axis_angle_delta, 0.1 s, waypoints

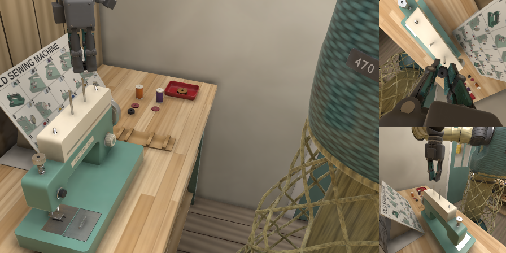R 506 -459 356, 0 0 -100, -8 -100 0, 22. Base. Camera 634 264 694, -41 -70 -58, -89 45 9

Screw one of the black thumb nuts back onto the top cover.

position: 4.3 4.4 -0.2; rotation: 0.02 -0.02 1.00 16.6; gripper: 1.2
base: 0.0 0.0 0.0
